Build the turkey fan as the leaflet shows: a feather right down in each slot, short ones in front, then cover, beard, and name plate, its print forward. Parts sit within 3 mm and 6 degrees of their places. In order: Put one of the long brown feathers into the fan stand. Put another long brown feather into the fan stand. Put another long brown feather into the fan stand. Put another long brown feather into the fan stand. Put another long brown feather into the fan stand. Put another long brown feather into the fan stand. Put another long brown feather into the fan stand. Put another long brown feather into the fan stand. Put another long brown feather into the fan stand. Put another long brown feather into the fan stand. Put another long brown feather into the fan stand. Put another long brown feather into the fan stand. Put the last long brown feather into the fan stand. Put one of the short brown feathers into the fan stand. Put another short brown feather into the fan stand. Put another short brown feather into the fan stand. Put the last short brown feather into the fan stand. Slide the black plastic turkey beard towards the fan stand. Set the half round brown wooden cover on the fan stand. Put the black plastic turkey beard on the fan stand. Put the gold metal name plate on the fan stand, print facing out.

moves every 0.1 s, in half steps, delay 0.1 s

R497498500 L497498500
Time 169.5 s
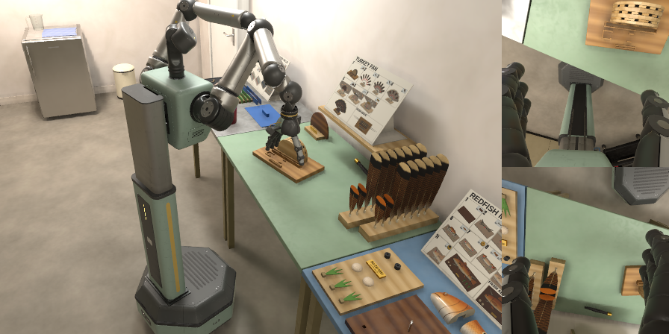C533 R535686565500600500434500575126t500425645i523574647m500574647r477574647e509597637 L508671715500600500566500425126t500576645i523426647m500426647r477426647e429595722

L494500503500498500500
L490500504500494500500
L486500509500488500500
L485500513500482500500
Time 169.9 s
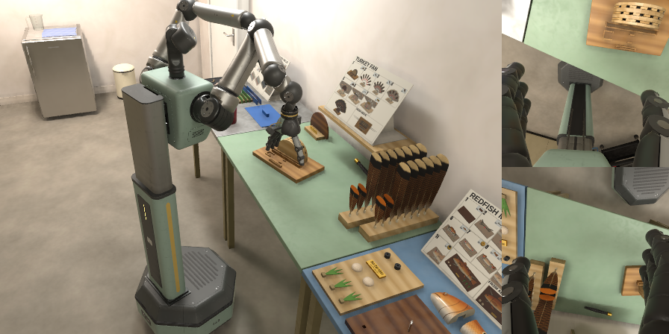C533 R535686565500600500434500575126t500425645i523574647m500574647r477574647e509597637 L507671716500600500569500427126t500576645i523426647m500426647r477426647e429595722

L482502519500478500500
L478502523500474500500
L473502524500470500500
L471502524500466500500
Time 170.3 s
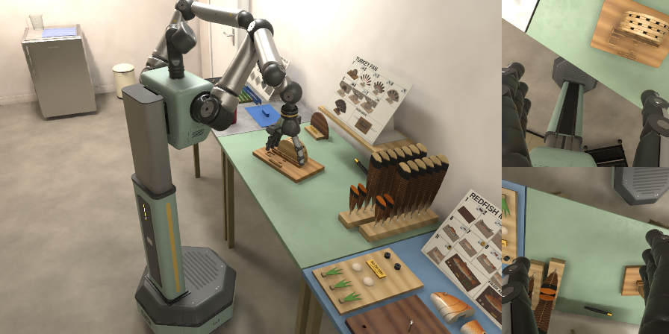C533 R535686565500600500434500575126t500425645i523574647m500574647r477574647e509597637 L503672721500600500582500443126t500576645i523426647m500426647r477426647e425596728

L472502526500466500500
L472502526500466500500e478498514
L472504526500466500500
L473504524501468499500
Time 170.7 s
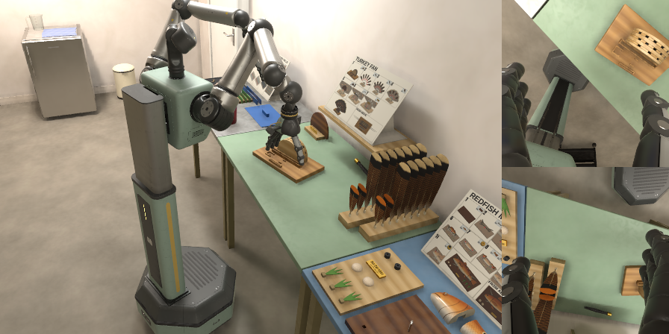C533 R535686565500600500434500575126t500425645i523574647m500574647r477574647e509597637 L498672726500600500593500463126t500576645i523426647m500426647r477426647e422596731

L473504524500468500500
L473502524500466500500
L472504526500466500500e480502517
L471504524500468500500
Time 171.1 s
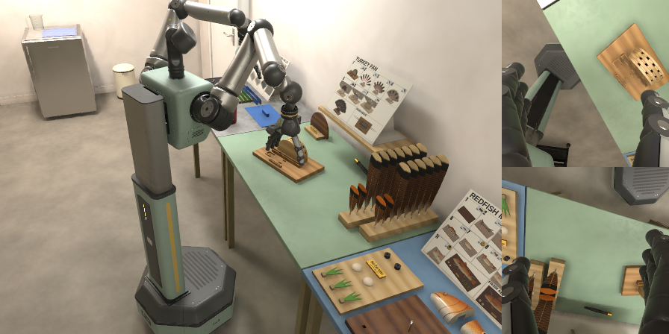C533 R535686565500600500434500575126t500425645i523574647m500574647r477574647e509597637 L493674732500600500600500491126t500576645i523426647m500426647r477426647e415597738

L472502523500468500500e477496506
L472504523500466500500
L473504524500466500500
L474504527500468500500
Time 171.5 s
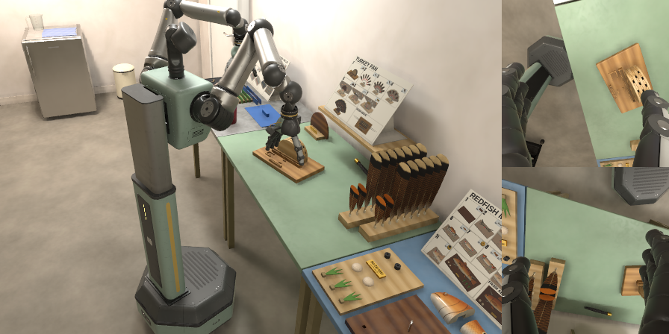C533 R535686565500600500434500575126t500425645i523574647m500574647r477574647e509597637 L487675737500600500599500516126t500576645i523426647m500426647r477426647e410597741

L474504527500468500500
L473504524500466500500e483504512
L473504524501466501500
L473502524501466501500
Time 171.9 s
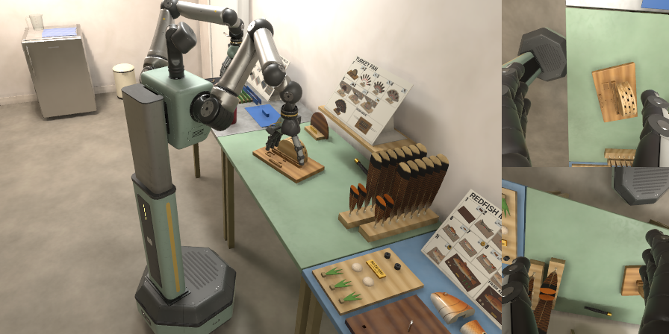C533 R535686565500600500434500575126t500425645i523574647m500574647r477574647e509597637 L483676742500600500593500538126t500576645i523426647m500426647r477426647e407598743

L473502524500468500500e479498502
L473504524500468500500
L473502524500468500500
L475502523500468500500
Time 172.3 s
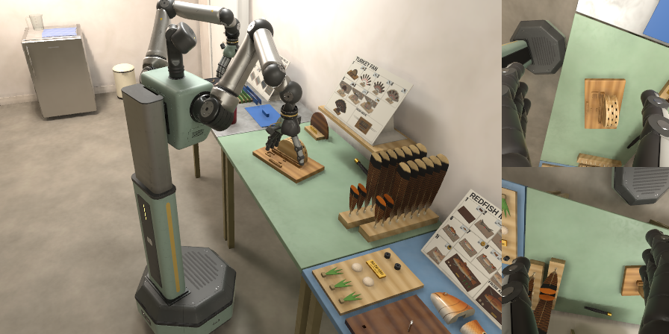C533 R535686565500600500434500575126t500425645i523574647m500574647r477574647e509598637 L478677748500600500581500559126t500576645i523426647m500426647r477426647e402599745

L478502523500472500500
L480502517500476500500e489502506
L485502513500482500500
L487500507500488500500
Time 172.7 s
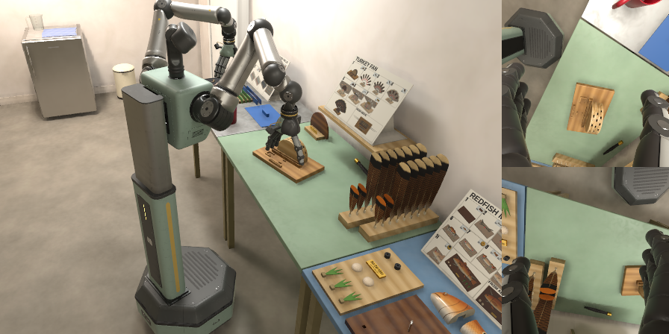C533 R535686565500600500434500575126t500425645i523574647m500574647r477574647e509597637 L473677752500600499567500574126t500576645i523426647m500426647r477426647e398600748

L492500503500492500500
hold
hold
hold
hold
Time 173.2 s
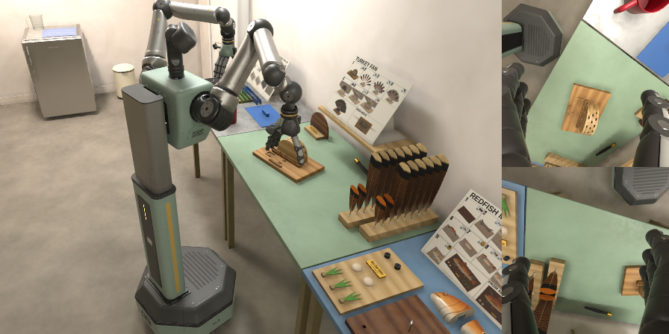C533 R535686565500600500434500575126t500425645i523574647m500574647r477574647e509597637 L473677753500600499563500577126t500576645i523426647m500426647r477426647e396601748

L496498499
hold
L496498499
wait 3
R500500497
R503504494497500497500
R510510487496500496500
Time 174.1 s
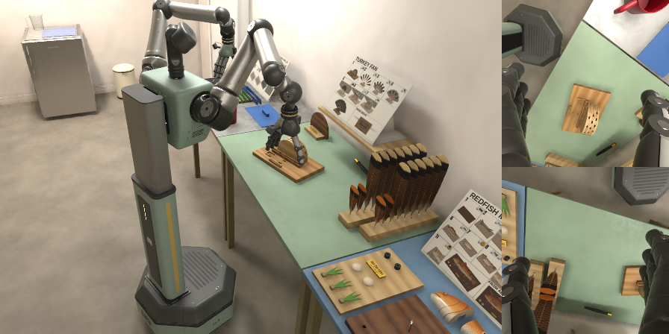C533 R535686565500600500434500575126t500425645i523574647m500574647r477574647e509598637 L472677753500600499563500577126t500576645i523426647m500426647r477426647e396600748

R515516481493498493500
R521520473491498492500e515508496
R526524467490498490500
R529528461486496489500e523514494
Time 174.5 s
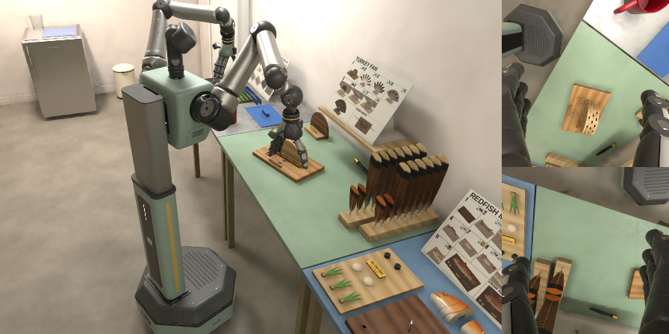C533 R538689561504600495433506574126t500425645i523574647m500574647r477574647e512599636 L472677753500600499563500577126t500576645i523426647m500426647r477426647e396601748

R533532454481494488500
R535532447477494486500e531520497
R534532442474492486500
R533532434470490485500e535526492
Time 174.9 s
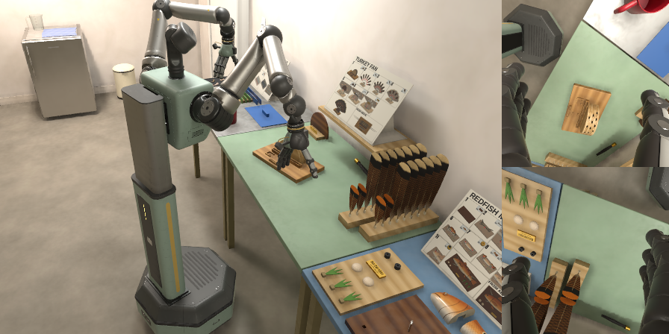C533 R546696552513598483432521570126t500425645i523574647m500574647r477574647e518603634 L472677753500600499563500577126t500576645i523426647m500426647r477426647e396600748

R531532427467488485500
R529528425466486486500e537532488
R529524422462484488500e538534487
R526518422457480489500e539536488
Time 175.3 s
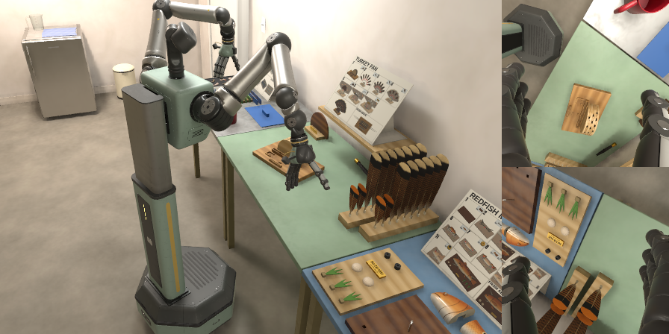C533 R555704534526588461429545554126t500425645i523574647m500574647r477574647e529610629 L472677753500600499563500577126t500576645i523426647m500426647r477426647e396601748

R522512423453478491500e541540487
R517508428452474492500e541544484
R516502435450472496500e539546482
R513498440449470498500e538548481 L496498499
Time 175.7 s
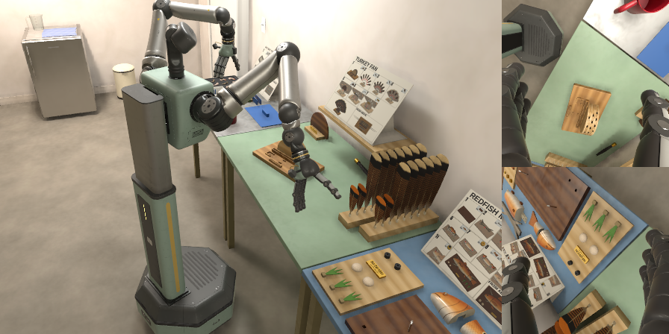C533 R560706519538572442425561527126t500425645i523574647m500574647r477574647e536617626 L472677753500600499563500577126t500576645i523426647m500426647r477426647e396601748

R512492447448468499500e536548477
R509490459446466501500e534550477
R510488473448466502500e531550477
R507486484451464505500e529548476
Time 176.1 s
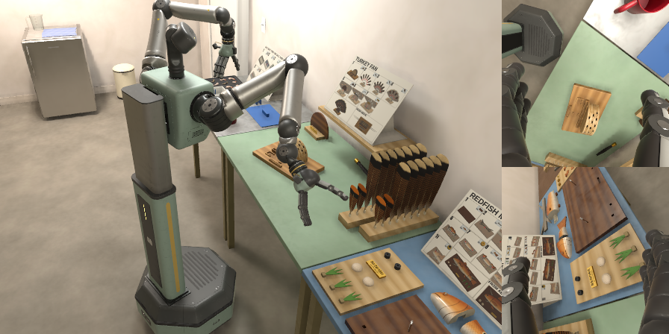C533 R564705507553547430424563484126t500425645i523574647m500574647r477574647e543626620 L472677753500600499563500577126t500576645i523426647m500426647r477426647e396601748

R507486496452462506500
R513490510456462505500
R520492528458460503500
R522494541462458502500e510524476
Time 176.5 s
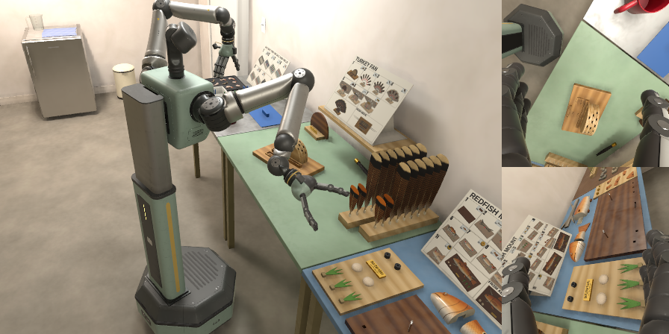C533 R568703507573523436433544440126t500425645i523574647m500574647r477574647e550639614 L472677753500600499563500577126t500576645i523426647m500426647r477426647e396600748

R521496548465458502500e511530480
R515498551467460499500e510528481
R511500552472464498500
R506502551475466498500
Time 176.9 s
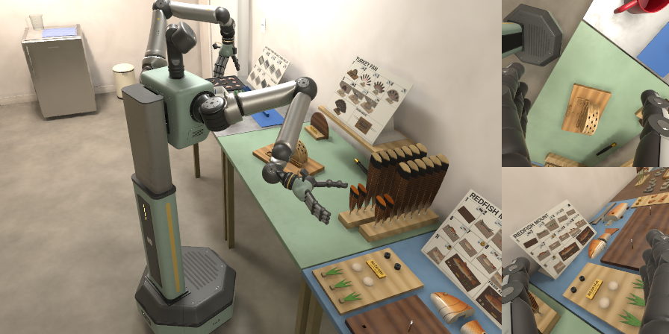C533 R573702519590510457455524414126t500425645i523574647m500574647r477574647e552646610 L472677753500600499563500577126t500576645i523426647m500426647r477426647e396601748

R502502549476468499500
R498504545479472499500
R496504541483476497500
R493502535486478497500e504510487
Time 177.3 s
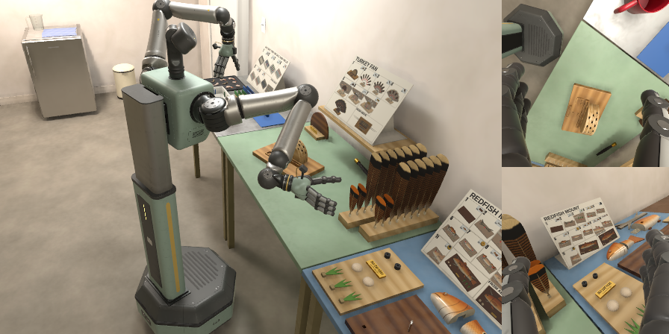C533 R574703529597504476476508403126t500425645i523574647m500574647r477574647e553651608 L472677753500600500563500577126t500576645i523426647m500426647r477426647e396601748

R492500528489482497500
R493500521491488497500
R496500516494492497500
hold
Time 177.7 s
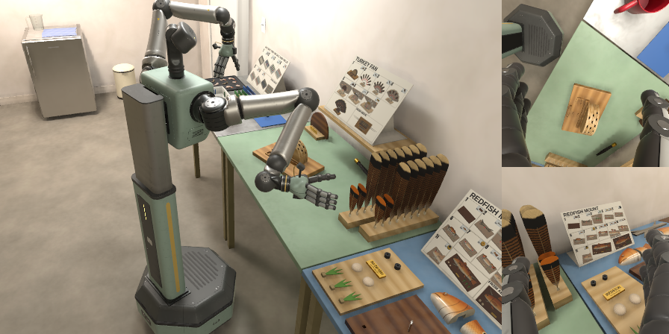C533 R573704535599501486486501401126t500425645i523574647m500574647r477574647e554652606 L472677753500600500563500577126t500576645i523426647m500426647r477426647e396600748

R497498503
R497498500500498500500
hold
R496498499
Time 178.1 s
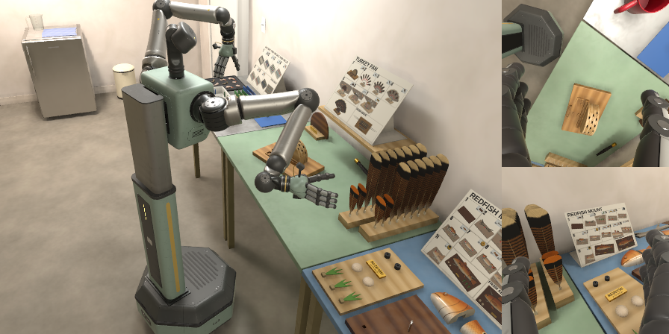C533 R574704536599500489489500401126t500425645i523574647m500574647r477574647e554653606 L472677753500600499563500577126t500576645i523426647m500426647r477426647e396600748

hold
R496496496500502500500
R496492490499504499500e497486492
R497488480499504496500e495474479
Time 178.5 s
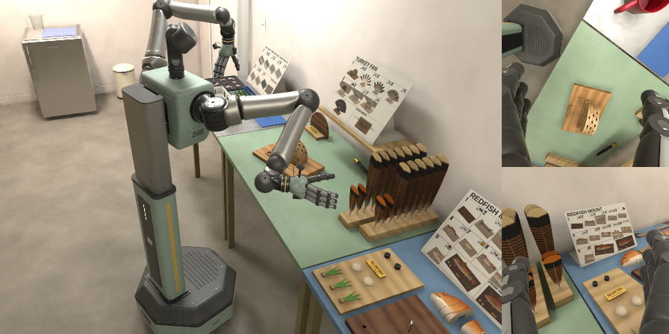C533 R573703535599500487487500401126t500425645i523574647m500574647r477574647e554652605 L472677753500600499563500577126t500576645i523426647m500426647r477426647e396600748

R495484470499506496500e494466466
R494482463499510496500e491460458
R491484455497512494500e485454446
R487488448497514494500e479456435
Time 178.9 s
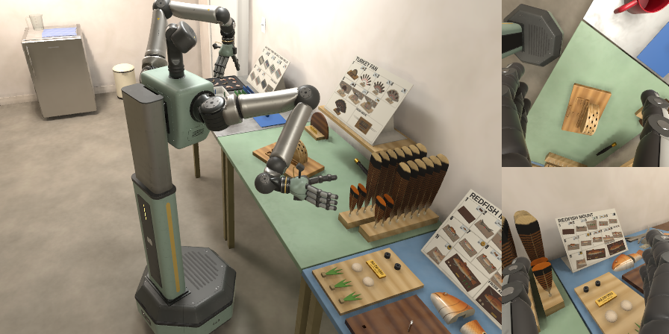C533 R573700527598497481481499402126t500425645i523574647m500574647r477574647e552644595 L472677753500600499563500577126t500576645i523426647m500426647r477426647e396600748

R482490444497516497500e475458428
R479498444499516499500e472460425
R477508444500518497500e469470423
R474516447501518499500e465478421
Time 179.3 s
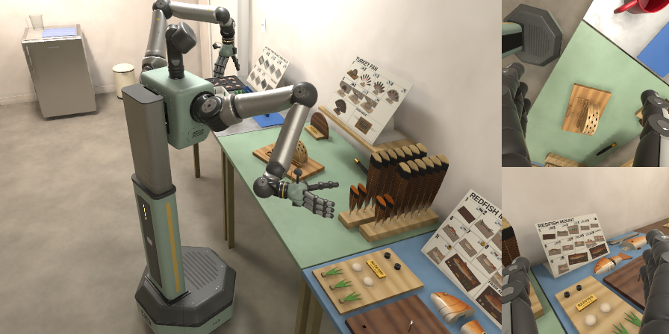C533 R570700516596495471471498404126t500425645i523574647m500574647r477574647e548638584 L472677753500600499563500577126t500576645i523426647m500426647r477426647e396600748

R474522452501518501500e465486427
R474528458503516503500e468494433
R477532466503514503500e471502438
R478532473503512503500e474506447
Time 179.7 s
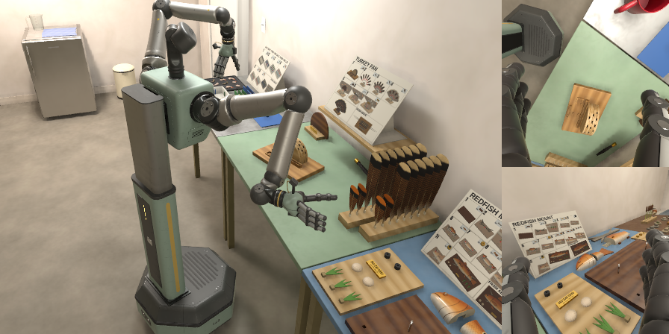C533 R564707505591497458458499409126t500425645i523574647m500574647r477574647e539635564 L472677753500600499563500577126t500576645i523426647m500426647r477426647e396600748

R481530482503510503500e477508458
R486524489503508503500e483508469
R490516493503506503500
R493508496e494504489
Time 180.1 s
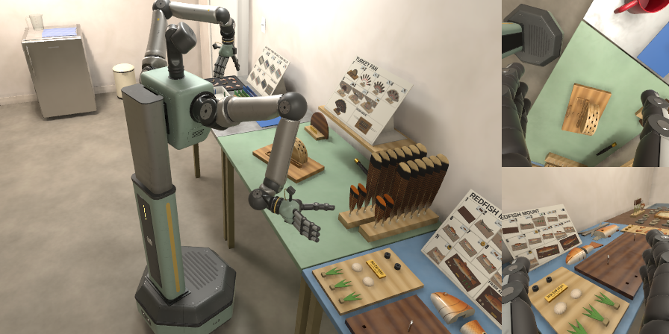C533 R561713502588500453453500412126t500425645i523574647m500574647r477574647e535637557 L472677753500600499563500577126t500576645i523426647m500426647r477426647e396601748

hold
hold
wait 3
R496496501
R494496500
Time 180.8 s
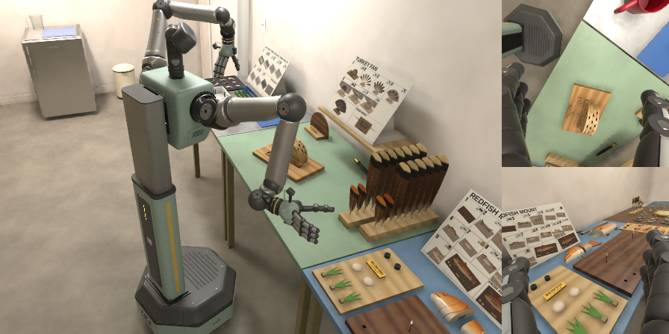C533 R561713502588500452452500412126t500425645i523574647m500574647r477574647e535637556 L472677753500600499563500577126t500576645i523426647m500426647r477426647e396600748

R494496500
hold
hold
B499500501
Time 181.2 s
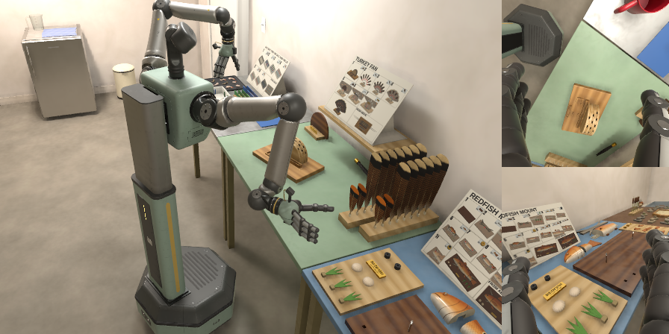C533 R561713502588500452452500412126t500425645i523574647m500574647r477574647e535637556 L472677753500600499563500577126t500576645i523426647m500426647r477426647e396600748

B496499506
B489496516
B482494527
B475491537
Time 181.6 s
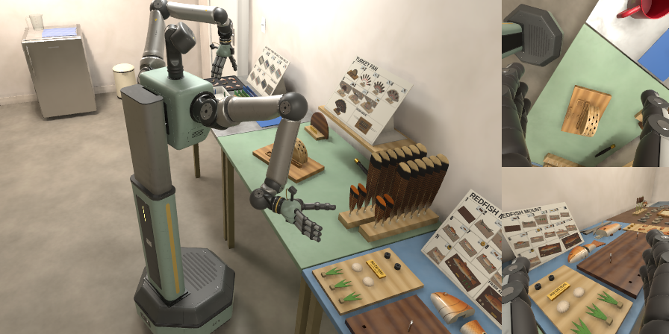C533 R565713505590500457457500410126t500425645i523574647m500574647r477574647e536637558 L465678752500600499560501580126t500576645i523426647m500426647r477426647e389600743

B468489546
B463487555
B459485562
B454482568
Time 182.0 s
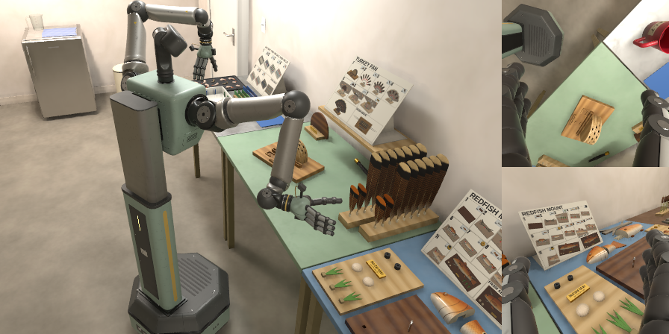C533 R574713513595500469469500405126t500425645i523574647m500574647r477574647e538637561 L442677744500600500548500588126t500576645i523426647m500426647r477426647e371600729

B451481573
B449480577
B447479580
B446479581
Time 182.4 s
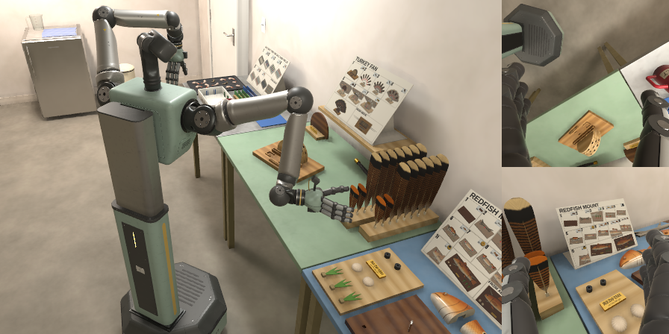C533 R590713534600500494494500400126t500425645i523574647m500574647r477574647e543637572 L403677724500600499525500597126t500576645i523426647m500426647r477426647e336600688

B447480579
B450481575
B452481572
B456483566
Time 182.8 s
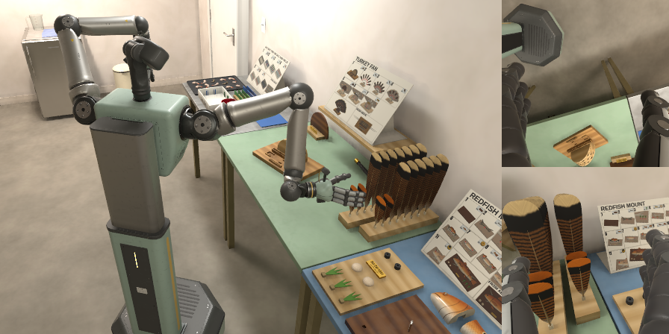C533 R599713555599500517517500401126t500425645i523574647m500574647r477574647e544637581 L373677697501600500502500600126t500576645i523426647m500426647r477426647e317601646

B461485559
B465487553
B471490544
B477493533
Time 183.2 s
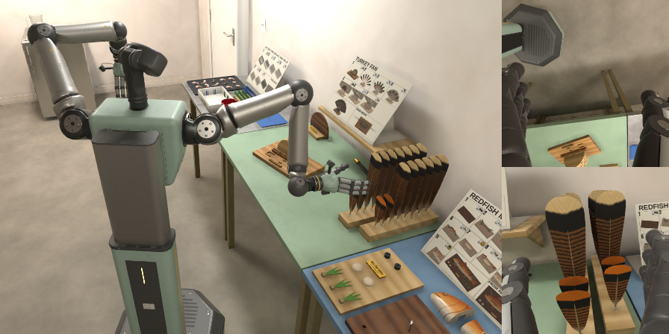C533 R602713571594500533533500406126t500425645i523574647m500574647r477574647e544637588 L357677675500600500486500599126t500576645i523426647m500426647r477426647e309601616

B485495523
B492497513
hold
hold
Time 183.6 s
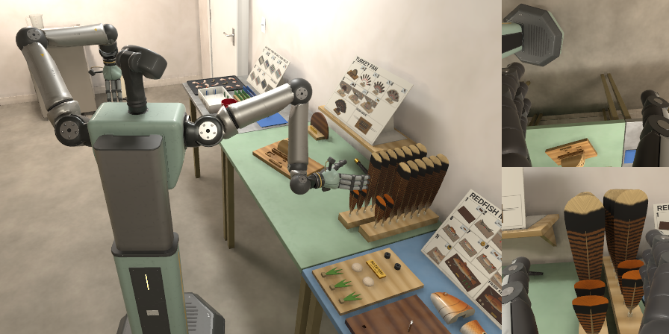C533 R603713575593500537537500407126t500425645i523574647m500574647r477574647e544637590 L353677668500600500481500598126t500576645i523426647m500426647r477426647e308601607

hold
hold
hold
hold
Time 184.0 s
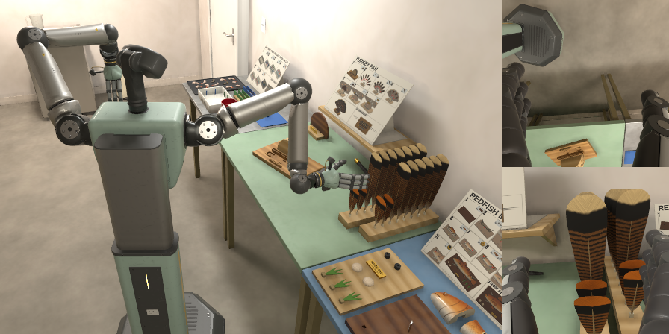C533 R603713576593500537537500407126t500425645i523574647m500574647r477574647e544637590 L353677669500600500481501598126t500576645i523426647m500426647r477426647e308600607

hold
hold
R506500503t500501500i500498500m500498500r500498500
R516502504t500505500i500495500m500495500r500495500
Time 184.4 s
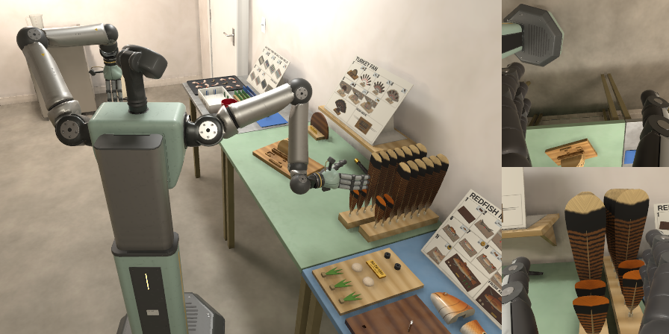C533 R603713576593500537537500407126t500425645i523573647m500573647r477573647e544637590 L353677668500600500481500598126t500576645i523426647m500426647r477426647e308600607

R523504505
R526504508t500505500i500495500m500495500r500495500
R527504510t500506500i500493500m500493500r500493500
R526504508t500509500i500491500m500491500r500491500
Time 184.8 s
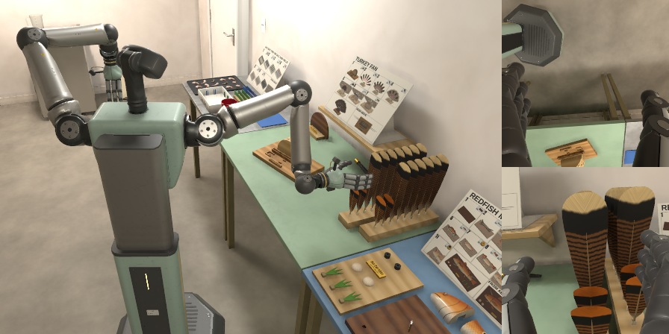C533 R608714578593500537537500407119t500430645i523567647m500567647r477567647e544640593 L353677668500600500481500598126t500576645i523426647m500426647r477426647e308600607

R524506507t500510500i500490500m500490500r500490500
R524504507t500508499i500490499m500490499r500490499
R521502507t500507500i500490500m500490500r500491500
R517502505t500506500i500496500m500496500r500496500
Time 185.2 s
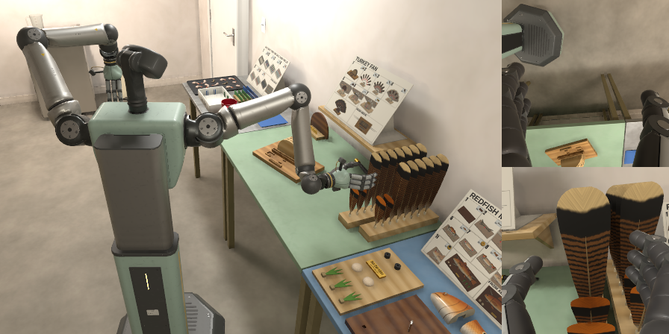C533 R614716579593500537537500407096t500441645i523555647m500555647r477555647e544644597 L353677668500600500481500598126t500576645i523426647m500426647r477426647e308600607

R509500503t500507500i500497500m500497500r500497500
Rt500503501i500496500m500496500r500495500
Rt500497499i500499500m500499500r500499500
R497498497t500500499i500499500m500499500r500499500
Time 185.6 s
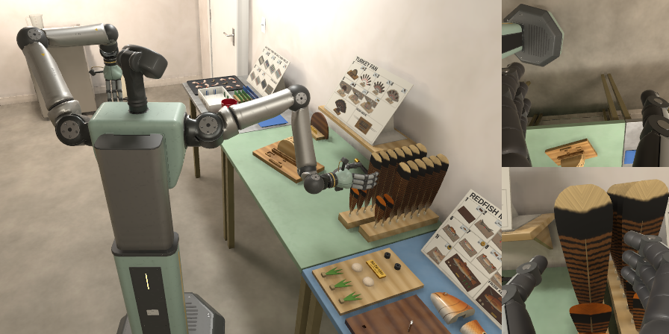C533 R616716580593500537537500407088t500444646i523550647m500550647r477550647e544647599 L353677668500600500481500598126t500576645i523426647m500426647r477426647e308600607

Rt500503499
Rt500513500i500494500m500494500r500494500
R499498499t500503500i500499500m500499500r500499500
R506498500t500501500i500501500m500501500r500501500
R514498503499502501500t500499500i500502500m500502500r500502500
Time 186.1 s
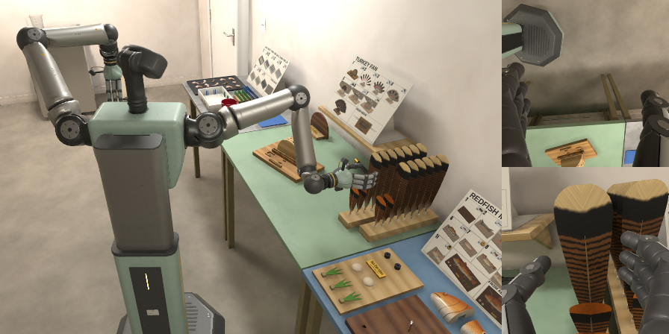C533 R617716580593500537537500407078t500451645i523547647m500547647r477547647e544647600 L353677668500600500481500598126t500576645i523426647m500426647r477426647e308600607

R517500505
R518500507500500503500i500499500m500499500r500499500
R518500504500500503500
R516500504
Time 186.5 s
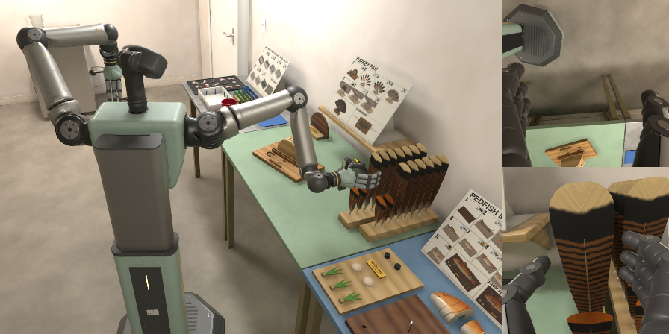C533 R621716582593502537537500407081t500450645i523548647m500548647r477548647e541653608 L353677668500600500481500598126t500576645i523426647m500426647r477426647e308600607

hold
hold
R497498497
hold
